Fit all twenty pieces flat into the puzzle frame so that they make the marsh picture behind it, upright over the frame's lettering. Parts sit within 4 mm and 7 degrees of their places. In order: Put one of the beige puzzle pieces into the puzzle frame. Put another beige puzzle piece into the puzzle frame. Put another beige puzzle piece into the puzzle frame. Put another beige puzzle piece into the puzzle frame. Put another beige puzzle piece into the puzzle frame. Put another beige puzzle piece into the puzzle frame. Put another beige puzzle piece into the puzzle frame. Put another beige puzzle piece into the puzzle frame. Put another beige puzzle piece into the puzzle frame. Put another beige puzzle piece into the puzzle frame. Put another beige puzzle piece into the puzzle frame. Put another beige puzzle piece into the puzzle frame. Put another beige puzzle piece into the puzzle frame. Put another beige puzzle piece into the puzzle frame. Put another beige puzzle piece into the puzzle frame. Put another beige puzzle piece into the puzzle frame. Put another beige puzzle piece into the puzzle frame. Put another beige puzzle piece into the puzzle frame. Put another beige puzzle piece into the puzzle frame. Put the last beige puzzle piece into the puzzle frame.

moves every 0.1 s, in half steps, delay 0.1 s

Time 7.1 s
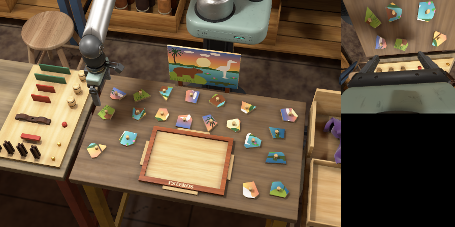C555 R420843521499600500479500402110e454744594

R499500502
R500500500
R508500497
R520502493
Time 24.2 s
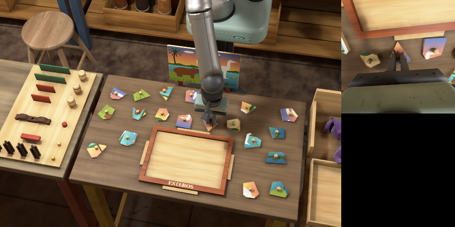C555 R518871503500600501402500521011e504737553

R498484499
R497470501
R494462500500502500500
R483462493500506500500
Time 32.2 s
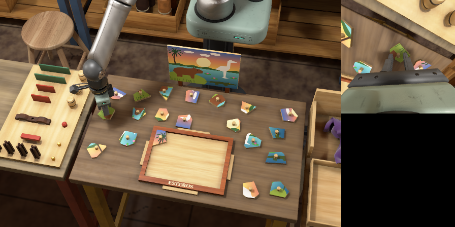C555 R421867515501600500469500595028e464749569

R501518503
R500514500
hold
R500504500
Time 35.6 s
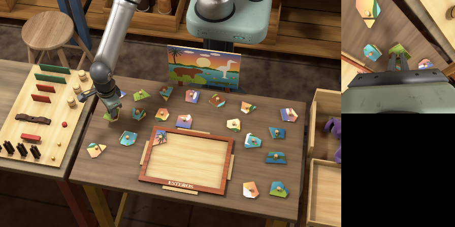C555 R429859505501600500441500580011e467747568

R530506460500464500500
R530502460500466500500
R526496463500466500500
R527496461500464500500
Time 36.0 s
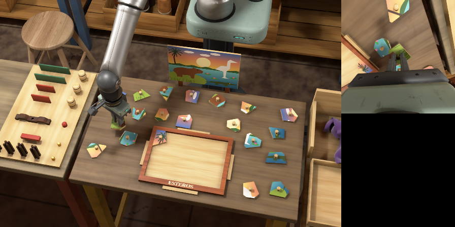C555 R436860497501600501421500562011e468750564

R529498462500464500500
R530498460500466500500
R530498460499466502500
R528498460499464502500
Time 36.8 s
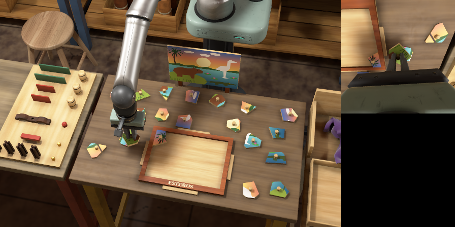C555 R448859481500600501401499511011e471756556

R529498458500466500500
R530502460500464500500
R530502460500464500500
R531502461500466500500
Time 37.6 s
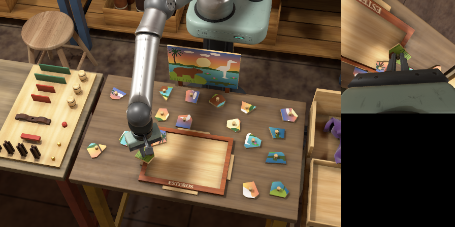C555 R461859463499600501409500458011e476767546

R531502463500468500500
R524506469500472500500
R518512477500478500500
R510522487500488500500
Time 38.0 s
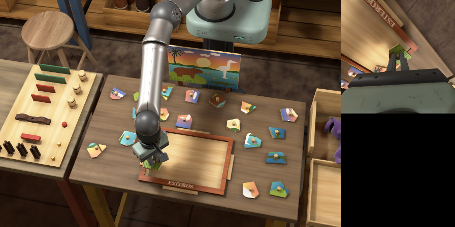C555 R466860456499600501421500438011e480774541

R505526493
R501524498498498499500
R500516500
R497508501
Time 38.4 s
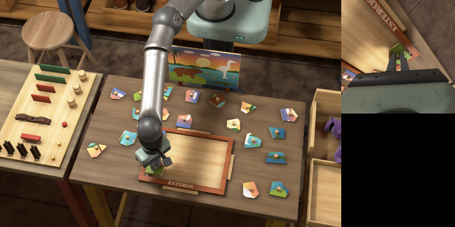C555 R467865455499600500424500435011e482779539

hold
hold
hold
R499500497
R497502497501500503500
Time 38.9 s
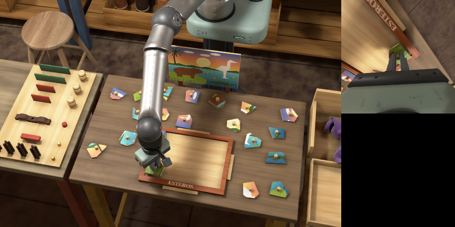C555 R467866455499600500424500435011e481779539

R499506497
R499508497
R498508499
R500510500
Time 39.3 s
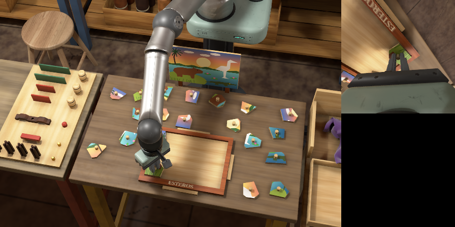C555 R467867454498600501424499435011e482781538

R500508500
R496504498
R494500498
R496500498
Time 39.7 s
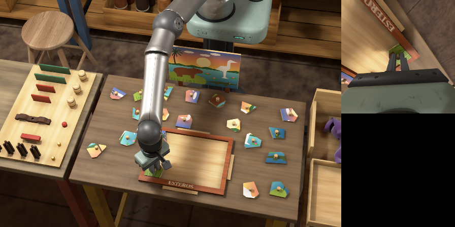C555 R466869454498600501424499435011e482782538

hold
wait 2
R498500499500500500517
hold
hold
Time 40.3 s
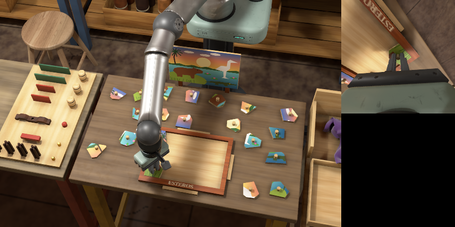C555 R466869454499600501424499435011e482783538

hold
hold
hold
hold
hold
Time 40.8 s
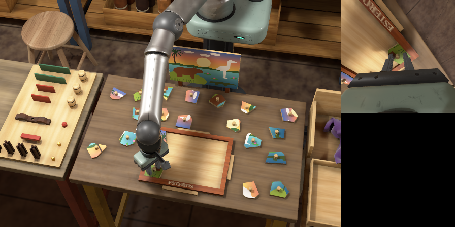C555 R466869454499600501424499435028e482783538

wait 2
R500498500
R500492500
R498482499
R498472499500498500500
R501466507500494500500
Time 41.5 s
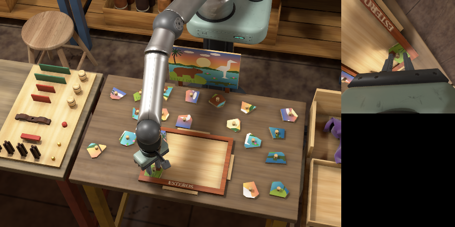C555 R466867454498600501424499435028e482782538

R505468519501490498500
R504480536502480496500
R504492552504472495500
R506496559504468495500
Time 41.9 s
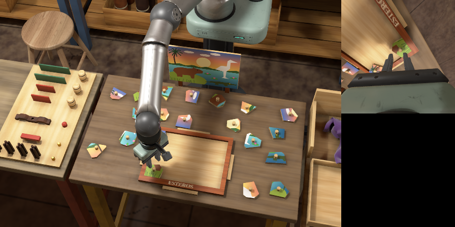C555 R466861458499600501430500428028e479773542

R507500561504466495500
R507500561504464495500
R507500561503464493500e468470541
R509498562503464493500e467472543
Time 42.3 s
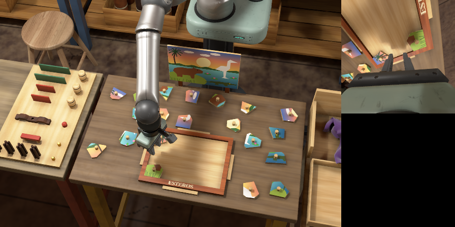C555 R467860472502600504451505413028e473763550

R510500565503464493500e471472542
R510498565502464494500e476472542
R508500564503466493500
R503500564503466493500
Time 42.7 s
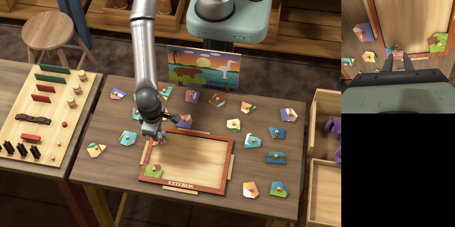C555 R469860486505600507477508403028e467757560

R503504564503466493500
R506502563501466492500
R508502564501464492500
R507502566501464492500
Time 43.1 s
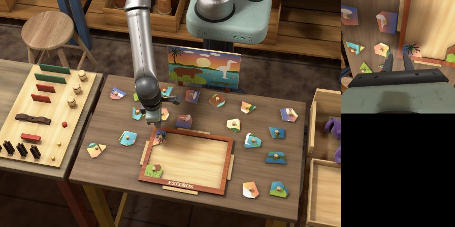C555 R469861499508599510504510401028e462753569

R507500566502466490500
R508500564500466489500
R508500560500466489500
R508500560499466491500
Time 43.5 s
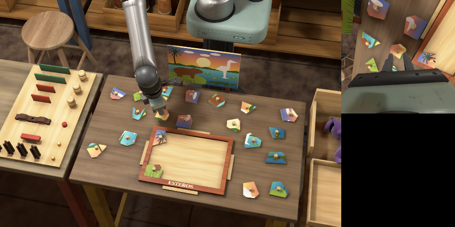C555 R471861514512598513531509405028e457749578

R508502560499466491500e480496544
R509500560500466489500e477500545
R508500560500466489500
R507502557500468489500
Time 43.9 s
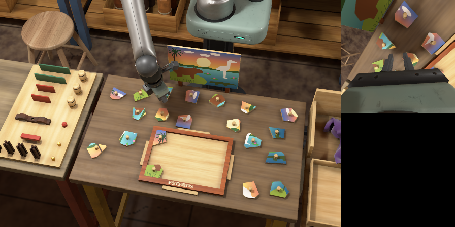C555 R472861527515597516555506417028e453748587

R505504554499470491500
R505512541499478493500
R504516526500488496500
R502518512501494498500
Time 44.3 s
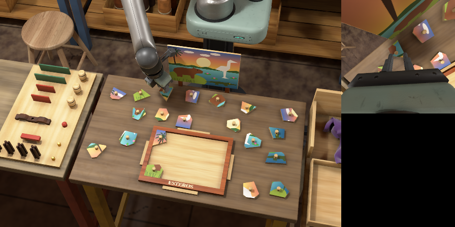C555 R473862538517597519572501431028e450748595

R498514506
R497508501
R498504499
hold
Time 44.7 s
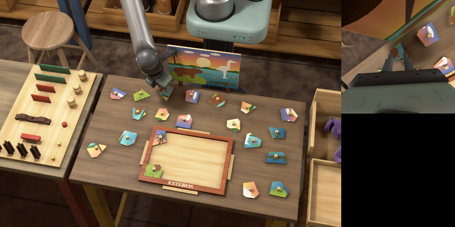C555 R473865539518596520574500433028e449749595

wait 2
R501502498
R501508498
R500516500
R501520503
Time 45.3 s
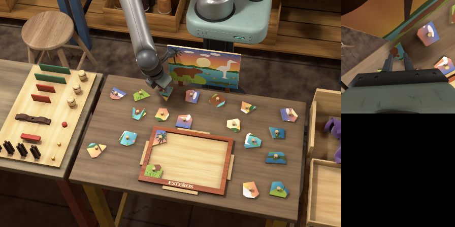C555 R473866539518596520574500433028e449750594

R501520503
R500516500
R500510500
hold
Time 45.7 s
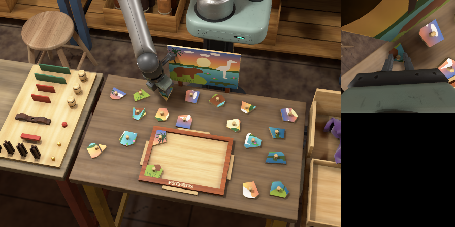C555 R473870539518596520574500433027e448752593

hold
R499504502500500500496
hold
R499504502500500500496
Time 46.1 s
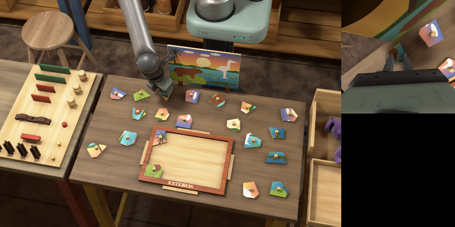C555 R473870539518596520574500433024e448752593

hold
R499504502500500500496
hold
R499504502501500498496
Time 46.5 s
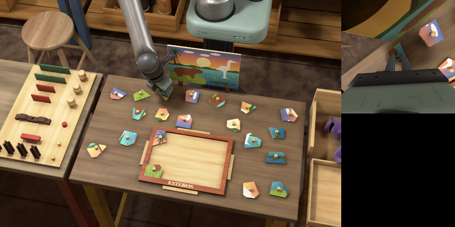C555 R473870539518597519574500433016e448752593

hold
R500504500502500501497
hold
R500504500500500500497
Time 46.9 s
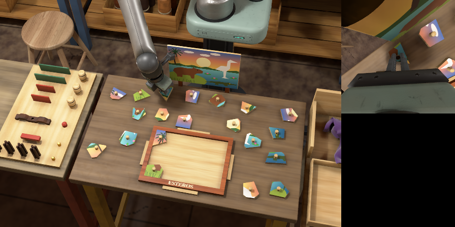C555 R473870539518596520574500433011e448752593

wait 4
R500498500
R495486496
R492470492
R490460487500502500500
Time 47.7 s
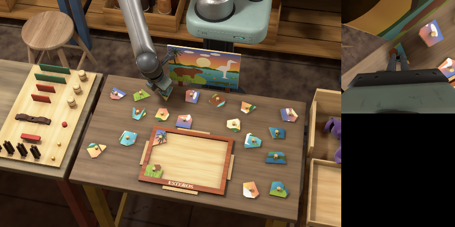C555 R473869539518596520574500433011e448752593

R489458485501504503500
R492468482500512504500
R496478479500520504500
R497490475501526507500
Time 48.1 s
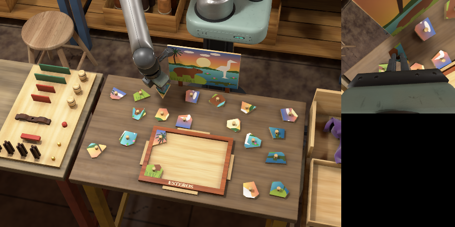C555 R471861536517597519571501429011e451747595

R498496473501532509500e511494483
R499498471500534511500
R498500473500534511500
R501502472501536509500
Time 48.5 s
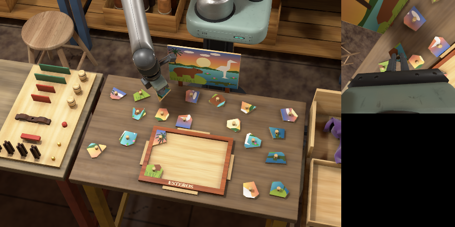C555 R470859530515598516553505415011e454745591

R499502471499536508500
R497502471498534510500
R498500469499534508500
R499500471499536508500
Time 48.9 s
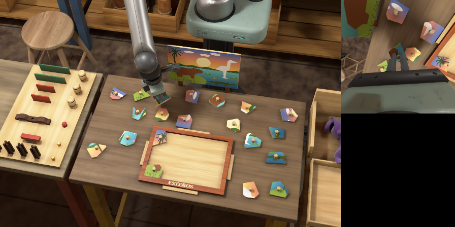C555 R470860524512599511528508404011e457743586

R498500473499536508500
R497500471497536507500
R498502469497534507500
R497502471498534506500
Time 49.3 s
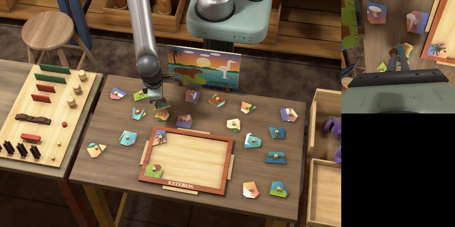C555 R470860518509599507500507400011e462741582

R498500469498536506500
R498498469498536506500
R499498471498536506500
R497498471496536505500e512498486
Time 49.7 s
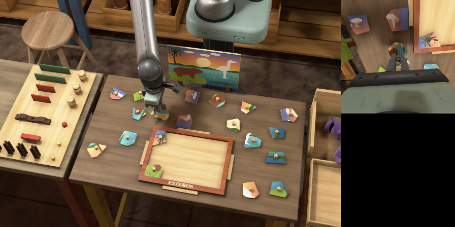C555 R470860511506600504473505404011e466741577

R499498471496534505500
R499498471496534505500
R498498469496534505500
R497498481497520503500
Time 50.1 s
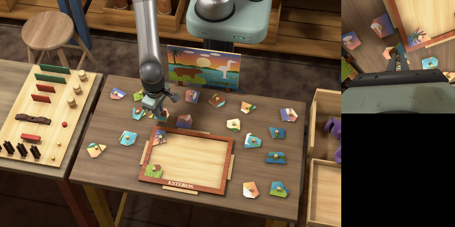C555 R470859506503600500451502413011e469740573

R500500496498506499500
hold
R500500500500500500500
R501500498500502500500
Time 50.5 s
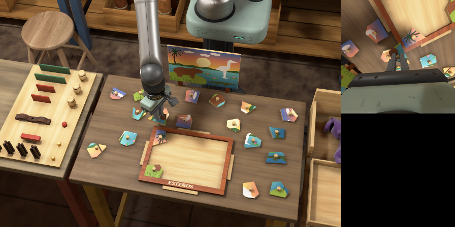C555 R470859503502600498440499420011e470740572

R498500488497516501500
R497502477497530503500
R497500471497534503500
R497500471495534502500
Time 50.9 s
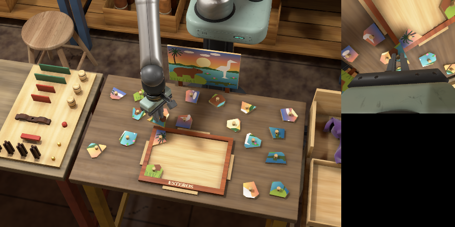C555 R470859500501600496431498428011e472740570

R497500471493536501500
R497500471493536501500
R499500471493536501500
R500500470493536501500
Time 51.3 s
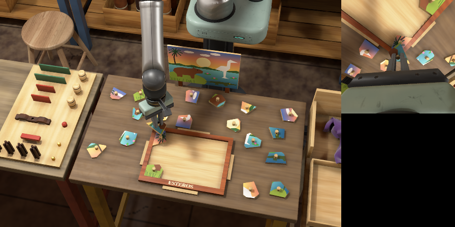C555 R470859494498600492416494446011e476740566

R500500470493536501500
R500500470494536500500
R500500470492534499500
R499502471492534499500
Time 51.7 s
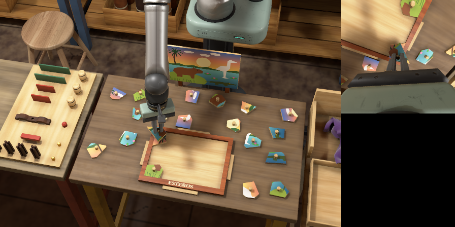C555 R470859487495599488403492475011e481741561

R495500470492536499500
R494498467492536499500
R498498469492534499500
R499500471492534499500
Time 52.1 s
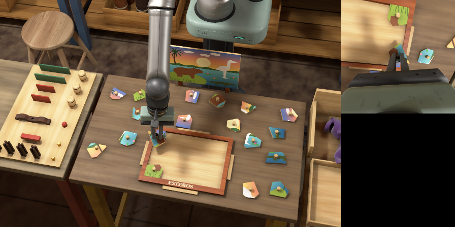C555 R469859480492598484400492503011e485742557

R499500471490534498500
R497498471490534498500
R497498471491534496500e512508486
R497500471491534496500e510510487
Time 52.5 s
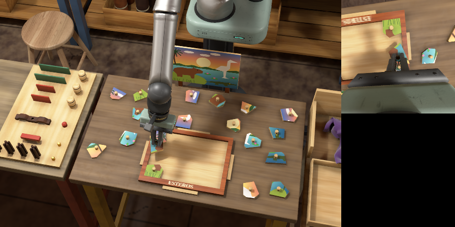C555 R469859473489597479404495529011e490743553

R499506476491528496500
R499512482493522497500
R498520488496514498500
R498526495
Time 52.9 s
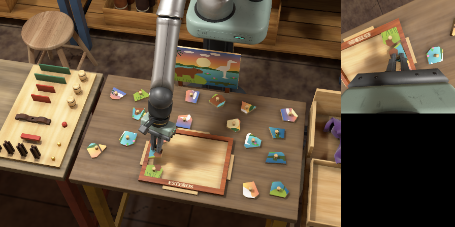C555 R469860467487596476413501549011e492746550

R499524497
R500518500
hold
hold
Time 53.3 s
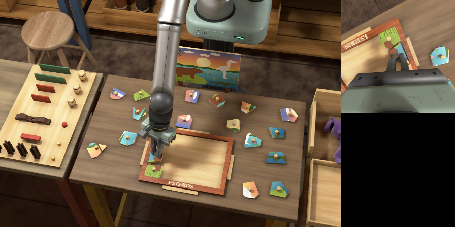C555 R469865466487596476414501551011e492749548

hold
R501500498
hold
R500502500
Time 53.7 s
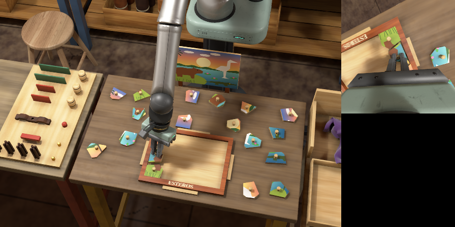C555 R469866466487596476414501551011e492749548

R500504500
R498508499
R498510499
R498510499
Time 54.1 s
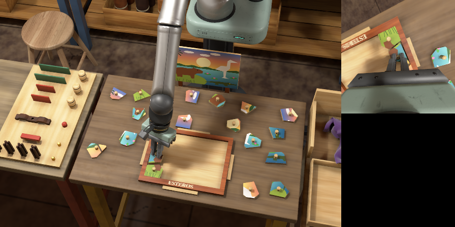C555 R469867466487596476414501551011e492750547

R500508500
R498506499
R496502498
hold
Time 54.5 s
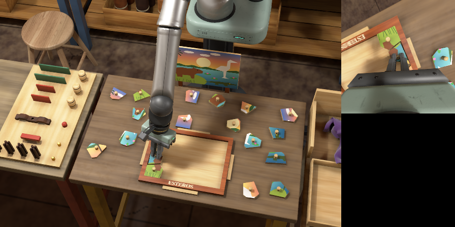C555 R468868466487596476414501551011e492751546

hold
hold
hold
R498502499
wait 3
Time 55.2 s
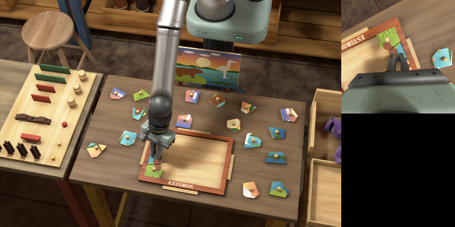C555 R468869466487596476414501551011e491752546

R500500500500500500517
hold
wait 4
R498498499
R498494499
